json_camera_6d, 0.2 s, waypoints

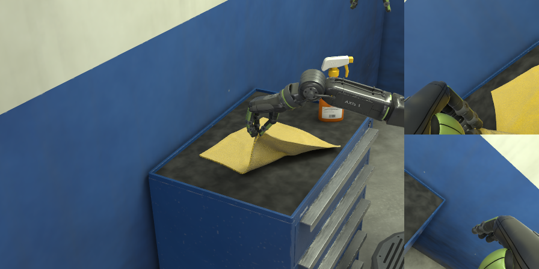R 563 -428 1815, 6 87 48, -84 -22 49, 96, tips 15 -12 123, 21 106 124, 4 106 125, -13 107 122, -28 104 102. L 155 -12 1521, -21 82 53, 87 40 -29, 0, tips 14 -36 123, 21 -49 125, 3 -46 124, -12 -47 122, -28 -49 109. Camera 867, -6 -88 -48
{"right": {"position": [0.563, -0.428, 1.815], "rotation": [-0.537, 0.433, -0.724, -0.842, -0.216, 0.495], "gripper": 0.096, "thumb": [0.015, -0.012, 0.123], "index": [0.021, 0.106, 0.124], "middle": [0.004, 0.106, 0.125], "ring": [-0.013, 0.107, 0.122], "little": [-0.028, 0.104, 0.102]}, "left": {"position": [0.155, -0.012, 1.521], "rotation": [0.455, -0.394, 0.798, 0.866, 0.405, -0.293], "gripper": 0.000, "thumb": [0.014, -0.036, 0.123], "index": [0.021, -0.049, 0.125], "middle": [0.003, -0.046, 0.124], "ring": [-0.012, -0.047, 0.122], "little": [-0.028, -0.049, 0.109]}}

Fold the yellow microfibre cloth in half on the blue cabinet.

{"right": {"position": [0.564, -0.428, 1.815], "rotation": [-0.537, 0.432, -0.725, -0.842, -0.216, 0.495], "gripper": 0.096, "thumb": [0.015, -0.012, 0.123], "index": [0.021, 0.106, 0.124], "middle": [0.004, 0.106, 0.125], "ring": [-0.013, 0.107, 0.122], "little": [-0.028, 0.104, 0.102]}, "left": {"position": [0.105, -0.012, 1.549], "rotation": [0.184, -0.438, 0.880, 0.939, 0.343, -0.025], "gripper": 0.001, "thumb": [0.020, -0.071, 0.105], "index": [0.018, -0.026, 0.113], "middle": [0.005, -0.037, 0.119], "ring": [-0.012, -0.048, 0.122], "little": [-0.028, -0.049, 0.109]}}
